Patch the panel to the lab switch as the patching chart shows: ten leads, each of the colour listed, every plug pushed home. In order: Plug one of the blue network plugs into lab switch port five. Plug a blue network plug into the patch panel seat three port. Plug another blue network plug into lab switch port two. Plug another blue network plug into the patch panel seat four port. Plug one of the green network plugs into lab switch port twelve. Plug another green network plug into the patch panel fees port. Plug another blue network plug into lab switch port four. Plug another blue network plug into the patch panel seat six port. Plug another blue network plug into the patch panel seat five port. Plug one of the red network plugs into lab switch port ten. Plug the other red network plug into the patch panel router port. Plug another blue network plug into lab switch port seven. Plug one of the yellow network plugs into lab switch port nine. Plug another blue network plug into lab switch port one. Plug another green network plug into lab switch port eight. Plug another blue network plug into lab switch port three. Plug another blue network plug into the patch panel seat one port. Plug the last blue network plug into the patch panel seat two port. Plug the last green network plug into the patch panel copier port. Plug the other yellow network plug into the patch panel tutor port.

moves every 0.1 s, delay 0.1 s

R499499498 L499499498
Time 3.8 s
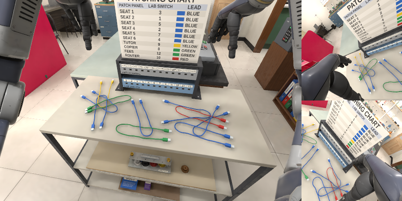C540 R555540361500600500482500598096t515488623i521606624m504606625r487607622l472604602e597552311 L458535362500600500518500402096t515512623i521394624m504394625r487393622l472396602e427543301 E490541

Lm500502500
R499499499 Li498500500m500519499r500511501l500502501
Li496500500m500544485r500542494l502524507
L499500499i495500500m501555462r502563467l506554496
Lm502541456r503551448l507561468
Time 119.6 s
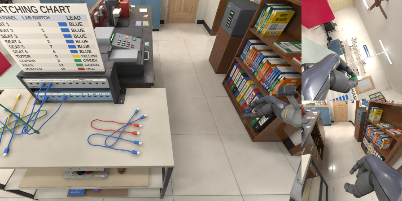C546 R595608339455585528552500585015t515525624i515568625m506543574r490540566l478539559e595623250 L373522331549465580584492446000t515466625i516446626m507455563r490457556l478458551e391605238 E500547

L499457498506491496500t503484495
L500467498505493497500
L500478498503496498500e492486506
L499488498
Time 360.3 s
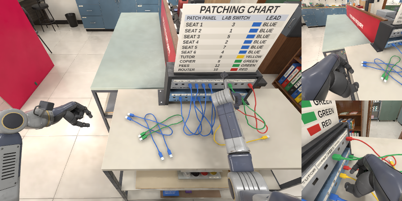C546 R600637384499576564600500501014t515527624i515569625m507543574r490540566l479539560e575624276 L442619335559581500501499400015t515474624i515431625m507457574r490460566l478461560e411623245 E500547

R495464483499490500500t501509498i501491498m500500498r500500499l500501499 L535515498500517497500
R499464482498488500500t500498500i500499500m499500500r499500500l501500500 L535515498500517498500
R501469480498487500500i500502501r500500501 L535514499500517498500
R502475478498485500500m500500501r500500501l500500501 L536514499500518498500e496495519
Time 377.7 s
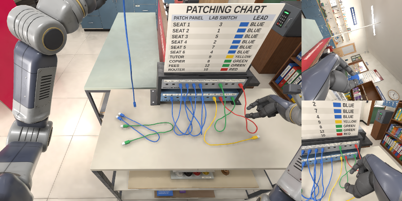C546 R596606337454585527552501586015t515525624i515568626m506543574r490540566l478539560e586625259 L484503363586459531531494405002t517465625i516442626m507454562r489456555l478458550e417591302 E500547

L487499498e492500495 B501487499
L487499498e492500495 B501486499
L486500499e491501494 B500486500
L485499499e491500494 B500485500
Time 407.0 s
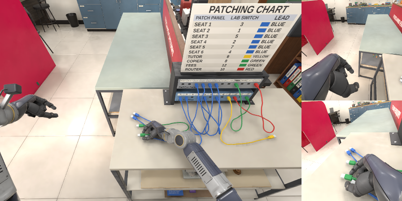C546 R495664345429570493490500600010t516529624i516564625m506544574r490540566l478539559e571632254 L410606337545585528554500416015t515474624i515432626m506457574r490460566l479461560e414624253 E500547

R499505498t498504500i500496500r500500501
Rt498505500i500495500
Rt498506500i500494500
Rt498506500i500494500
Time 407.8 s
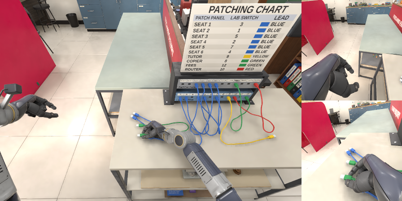C546 R494664346429570494490499600001t517535625i516559626m506543574r490540566l478539559e571632254 L410606337545585528554500416015t515474624i515432626m506457574r490460566l479461560e414624253 E500547

R500494497t502531486m500500497r500500497l501501497
R501489498t501527488i505472487m500500497r500500497e504498503
R501488499t500519493i503480492m500500497r500500497l501500498
R501493499t500515495i503484495m500500497r500500497l500500498
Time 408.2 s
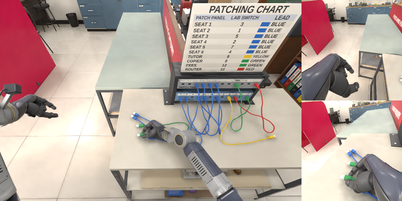C546 R494661345430571493490500599000t517536625i516558626m506544570r490540562l479540556e572631254 L410606337545585528554500416015t515474624i515432626m506457574r490460566l479461560e414624253 E500547

Rm500500497r500500497l500500498
Ri503483494m500500497l500500498
Rm500500497r500501497l500501498
R501499499
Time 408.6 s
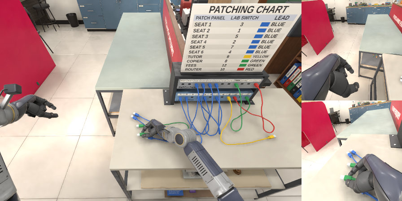C546 R494660345430571493490500599001t516535625i516559626m506544566r490540559l479540553e572631254 L410606337545585528554500416015t515474624i515432626m506457574r490460566l479461560e414624253 E500547

R502497498500502501500m500501497l500501498
R503493498501505503500
R508484498501507506500r500501499l500501499
R515475498500508509500
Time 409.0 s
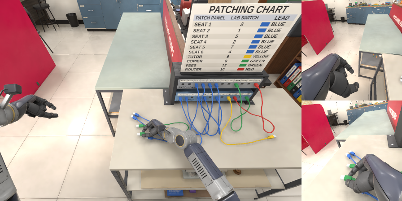C546 R495658345427568497495499600001t516535625i516558626m506545563r490541557l478541551e570632252 L410606337545585528554500416015t515474624i515432626m506457574r490460566l479461560e414624252 E500547

R522467498500507512500
R526462498500506514500t501518494i503482494r499502499
R527460499500505516500t501521492i504480492
R527459499500505516500t501523491i504477490
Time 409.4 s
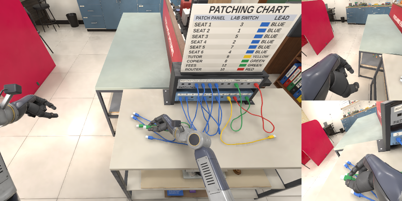C546 R504642345416553505506500600001t516535625i516559626m506545563r490542556l478542551e561634242 L410606337545585528554500416015t515474624i515432626m506457574r490460566l479461560e414624253 E500547

R527458499500505516500t502526489i504474488
R527458499500505516500t503529488i502472486
R527458499501505516500t506527489i502474488
R526459498501505516500t506524491i503477490
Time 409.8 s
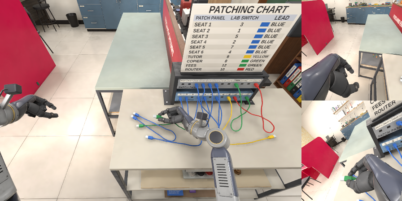C546 R515623345406532512514502599001t514536625i517558626m506545563r490543556l478542551e556634239 L410606337545585528554500416015t515474624i515432626m506457574r490460566l479461560e414624253 E500547

R526459499501505516500t505522492i503480492
R524459499502505516500t503519493i503483493
R521457499502506514500t502517495i503485495
R518454499502506512500
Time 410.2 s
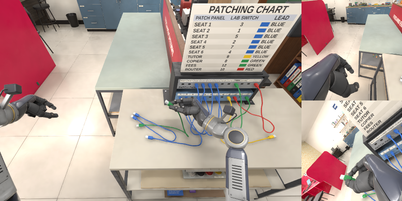C546 R526604345403509521521504598001t517535625i516558626m506545563r490543556l478542551e556634240 L410606337545585528554500416015t515474624i515432626m506457574r490460566l479461560e414624253 E500547

R513452498502506510500
R509453498502506509500t501515495i502483494e523499508
R507452497502506508500
R507451497502506508500
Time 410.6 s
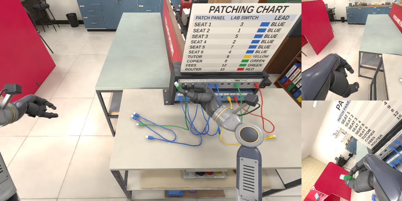C546 R531583346405494530529505595001t517536625i516559627m506545563r490543556l478542551e563633243 L410606337545585528554500416015t515474624i515432626m506457574r490460566l479461560e414624253 E500547

R506450497502505508500
R506451499503506507500
R506451500503506507500
R507451500503506508500
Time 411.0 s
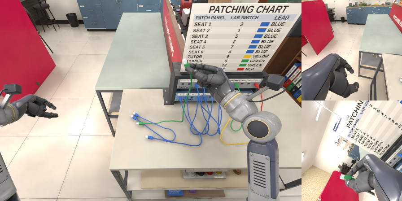C546 R533561346409483537537505593001t517536625i516559626m506545563r490543556l478542551e577630252 L410606337545585528554500416015t515474624i515432626m506457574r490460566l479461560e414624253 E500547

R508450498503506508500e525481535
R507450497503506508500e522478538
R506451497503506508500e517475540
R506451498503506507500e512473543
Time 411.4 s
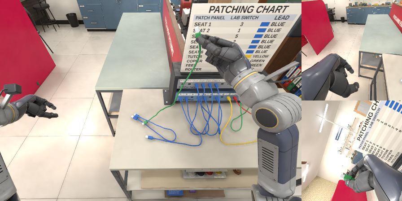C546 R536539346415472544544506589001t517536625i516559626m506545563r490543556l478542551e588622267 L410606337545585528554500416015t515474624i515432626m506457574r490460566l479461560e414624253 E500547

R506450498503506507500e509468544
R505450498503506507500e507464543
R505452498503505507500e504463539
R505456498503505506500e501465533
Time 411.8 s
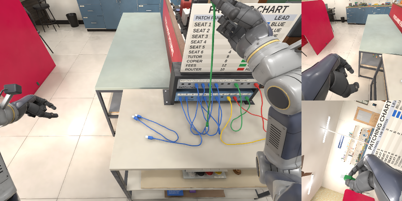C546 R539517345422462550551507586001t517536625i516559626m506545563r490543556l478542551e593608286 L410606337545585528554500416015t515474624i515432626m506457574r490460566l479461560e414624252 E500547

R504467499503504504500e499473523
R502479499502503503500e498483515
R501489499
hold
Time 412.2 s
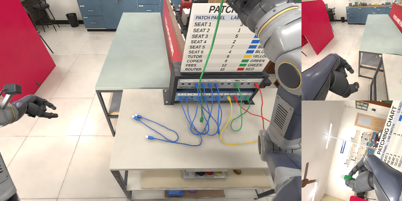C546 R540504346427456552555507583001t517536625i516559626m506545563r490543556l478542551e593596297 L410606337545585528554500416015t515474624i515432626m506457574r490460566l479461560e414624252 E500547

hold
hold
hold
hold
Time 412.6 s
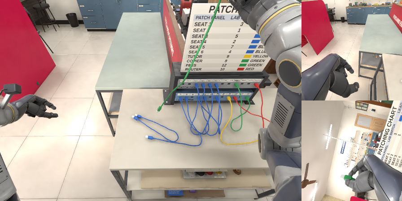C546 R540503346427456552555507583001t517536625i516559626m506545563r490543556l478542551e593595298 L410606337545585528554500416015t515474624i515432626m506457574r490460566l479461560e414624253 E500547

R500501499
hold
hold
R500499498
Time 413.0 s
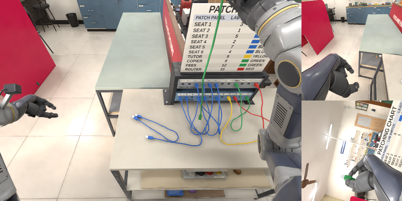C546 R540504346427456552555507583001t517536625i516559626m506545563r490543556l478542551e593595298 L410606337545585528554500416015t515474624i515432626m506457574r490460566l479461560e414624252 E500547

hold
hold
hold
hold
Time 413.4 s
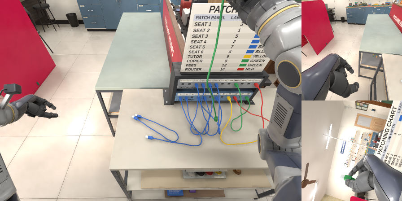C546 R540504346427456552555507583001t517536625i516559626m506545563r490543556l478542551e593595298 L410606337545585528554500416015t515474624i515432626m506457574r490460566l479461560e414624253 E500547

hold
hold
hold
hold
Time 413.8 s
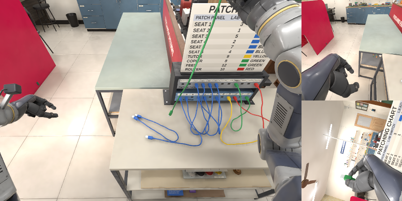C546 R540504346427456552555507583001t517536625i516559626m506545563r490543556l478542551e593595298 L410606337545585528554500416015t515474624i515432626m506457574r490460566l479461560e414624252 E500547

hold
hold
hold
hold
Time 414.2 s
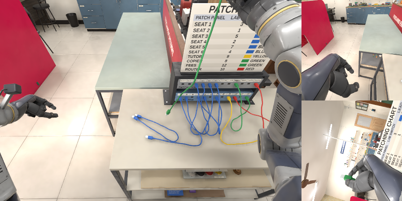C546 R540504346427456552555507583001t517536625i516559626m506545563r490543556l478542551e593595298 L410606337545585528554500416015t515474624i515432626m506457574r490460566l479461560e414624252 E500547

hold
hold
hold
hold
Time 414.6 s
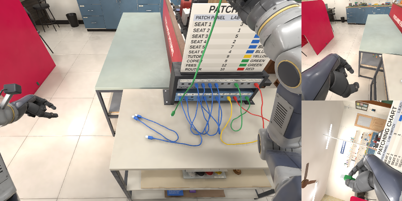C546 R540504346427456552555507583001t517536625i516559626m506545563r490543556l478542551e593595298 L410606337545585528554500416015t515474624i515432626m506457574r490460566l479461560e414624253 E500547

hold
hold
hold
hold
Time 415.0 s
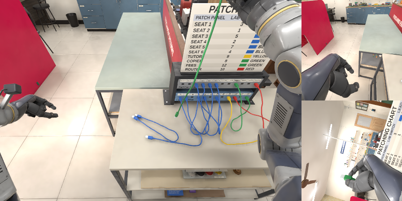C546 R540504346427456552555507583001t517536625i516559626m506545563r490543556l478542551e593595298 L410606337545585528554500416015t515474624i515432626m506457574r490460566l479461560e414624252 E500547

hold
hold
R502499498
R508499495500502500500
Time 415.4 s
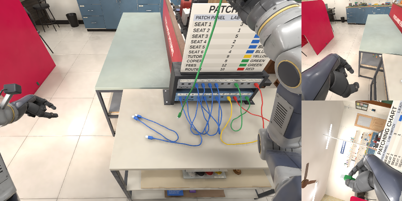C546 R540504346427456552555507583001t517536625i516559626m506545563r490543556l478542551e593595298 L410606337545585528554500416015t515474624i515432626m506457574r490460566l479461560e414624252 E500547

R516499492500504500500
R528499486501507499500
R538499481501510499500e518503483
R544500479501512499500e521502479
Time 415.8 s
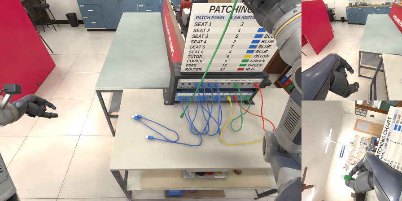C546 R549504342431456558562506578001t517536625i516559626m506545563r490543556l478542551e596595295 L410606337545585528554500416015t515474624i515432626m506457574r490460566l479461560e414624252 E500547

R547499479501513498500t500518493i504480492e520503478
R547498479501513498500t500515495i503483494e518503478
R546498479501512499500t500517494i503481493e516503477
R547499478501512499500t501516495i501483494e514505475
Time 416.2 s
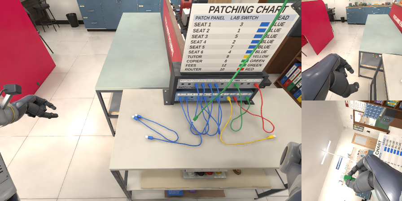C546 R570503334443457570576504565001t516535625i517559626m506545563r490543556l478542551e605597286 L410606337545585528554500416015t515474624i515432626m506457574r490460566l479461560e414624253 E500547

R549499477501513498500e512507474
R549500477501513498500e510508474
R549500477501513499500e507508476
R547499477501513499500e505507478
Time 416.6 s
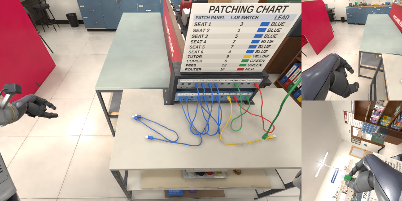C546 R592503325456457579587501549001t516535625i516559626m506545563r490543556l478542551e610599275 L410606337545585528554500416015t515474624i515432626m506457574r490460566l479461560e414623253 E500547

R545499478501512499500e504506479
R546500479501512499500
R547500480501513498500
R547499480501513498500
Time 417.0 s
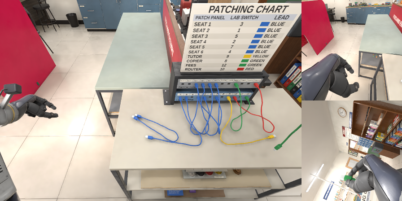C546 R613503316471457585595499532001t516535625i516559626m506545563r490543556l478542551e612603265 L410606337545585528554500416015t515474624i515432626m506457574r490460566l479461560e414624253 E500547

R546500480500513499500e501504485
R540505483499512499500e498507486
R532513489498510498500e493512490
R518525498496507498500e485520492
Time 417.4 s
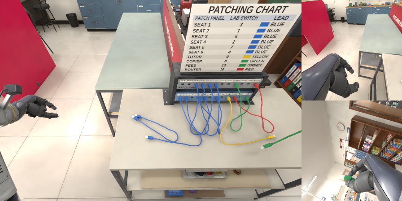C546 R633506310486458590599496514001t516535625i516559626m506545563r490543556l478542551e612605259 L410606337545585528554500416015t515474624i515432626m506457574r490460566l479461560e414624253 E500547

R504536505493505499500e478525492
R495542511491503499500t502516494e473528492
R492545514491502498500e469527493
R492546515490502498500e466526493
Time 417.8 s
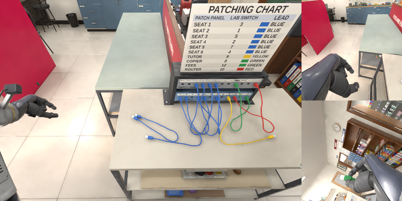C546 R635522313491469595600495508001t516535625i516559626m506545563r490543556l478542551e603615255 L410606337545585528554500416015t515474624i515432626m506457574r490460566l479461560e414624253 E500547

R492546515490501499500t502516495e465523492
R492547514490501499500e463521491
R491545512490501499500e464519491
R494528506494501499500
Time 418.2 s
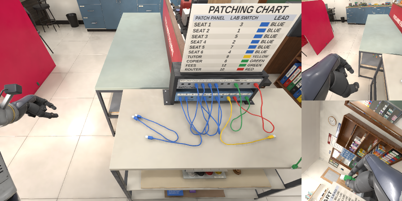C546 R632544320493483598600494506001t516535625i516558626m506545563r490543556l478542551e588626251 L410606337545585528554500416015t515474624i515432626m506457574r490460566l479461560e414624253 E500547

R498509501
Ri503484494
hold
hold
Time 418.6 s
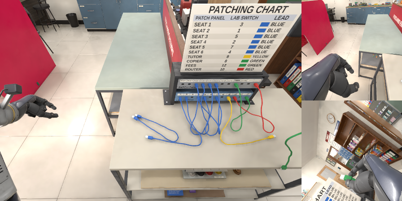C546 R631549321493487599600493506001t517535625i516558626m506545563r490543556l478542551e581629250 L410606337545585528554500416015t515474624i515432626m506457574r490460566l479461560e414624253 E500547

hold
hold
R496519506495501500500
R492538514491501499500
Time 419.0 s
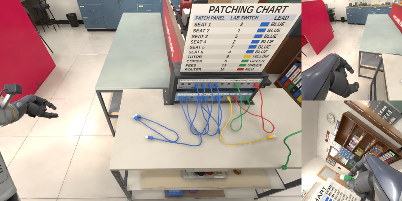C546 R631549321494488599600493506001t517535625i516558626m506545563r490543556l478542551e582629250 L410606337545585528554500416015t515474624i515432626m506457574r490460566l479461560e414624253 E500547

R488544519489501499500
R487542523488502499500
R486539528487502498500
R485537531487502499500
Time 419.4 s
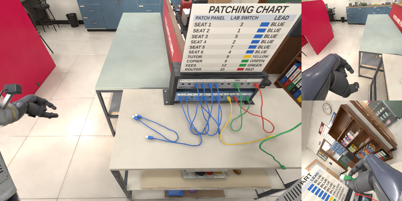C546 R626569331496505600600492504001t517535625i516558626m506545563r490543556l478542551e569632247 L410606337545585528554500416015t515474624i515432626m506457574r490460566l479461560e414624253 E500547

R486537532487502499500
R487537533486502499500
R487537532486502499500
R486536531486502499500
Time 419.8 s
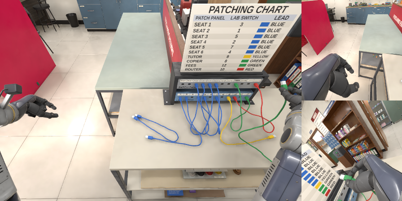C546 R619586346499526597600491503001t517535625i516558626m506545563r490543556l478542551e566633248 L410606337545585528554500416015t515474624i515432626m506457574r490460566l479461560e414624253 E500547

R485535530486502499500
R485534530487502500500e512497513
R484534530487503500500e514496516
R484535531487503499500
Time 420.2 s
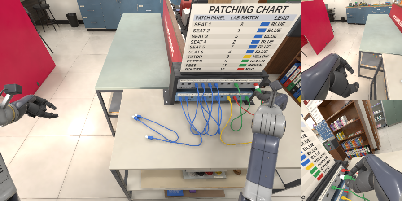C546 R613603359502545589600491502001t517535625i516558626m506545563r490543556l478542551e569632253 L410606337545585528554500416015t515474624i515432626m506457574r490460566l479461560e414624253 E500547

R485536530487502500500
R488536528488501500500
R492535522490501500500t502518494i503483494
R495535516492501500500t502521493i503480492
